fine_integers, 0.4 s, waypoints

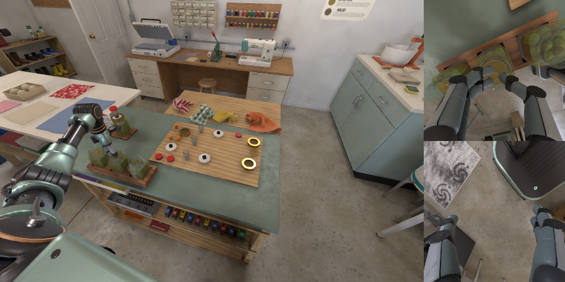R 51 -300 640, -18 -4 -98, 61 78 -15, 126, tips 0 -75 146, 12 74 147, -12 74 147. L 452 661 996, 0 0 -100, -37 -93 0, 7, tips 0 16 144, 12 -9 146, -12 -8 146. Base. Camera 128 32 1588, 67 26 -69, 37 -93 0
5138,-29989,63953,-9833,-28165,1512,12610,0,-7493,14557,1152,7373,14670,-1152,7373,14670,45202,66101,99630,-30838,5921,-24,697,0,1593,14443,1151,-850,14582,-1152,-778,14588,0,0,0

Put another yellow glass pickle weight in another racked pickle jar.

5137,-30058,63923,-9827,-28171,1400,12610,0,-7487,14560,1151,7360,14675,-1152,7360,14675,45246,66099,99679,-30868,5721,-26,1384,0,1969,14501,1152,-1268,14622,-1152,-1191,14628,-2,4,-2
